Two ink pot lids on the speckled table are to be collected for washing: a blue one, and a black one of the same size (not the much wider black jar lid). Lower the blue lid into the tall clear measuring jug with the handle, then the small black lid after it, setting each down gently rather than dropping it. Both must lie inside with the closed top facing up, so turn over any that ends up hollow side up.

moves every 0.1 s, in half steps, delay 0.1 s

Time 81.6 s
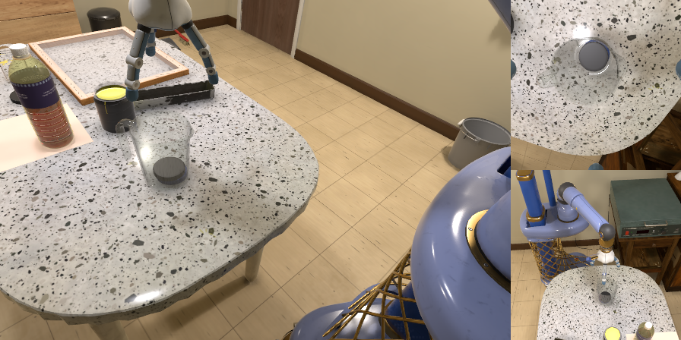C542 R466565381494599508552510415142t500418646i571541647m429541647e547492353

hold
hold
hold
hold
hold
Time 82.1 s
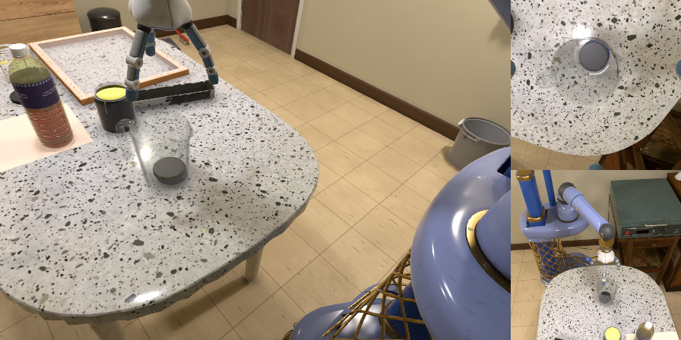C542 R466565381494599508552510415142t500418646i571541647m429541647e547492353

hold
hold
hold
hold
hold
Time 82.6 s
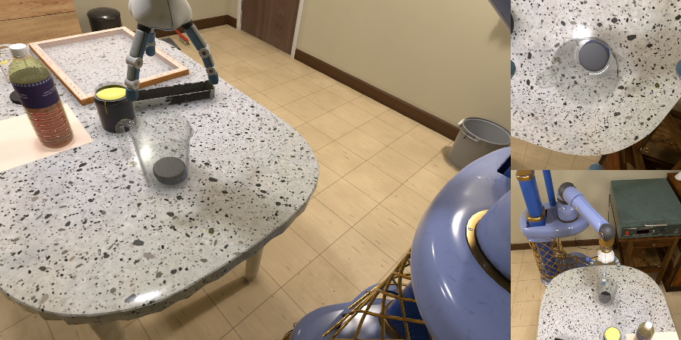C542 R466565381494599508552510415142t500418646i571541647m429541647e547492353

done
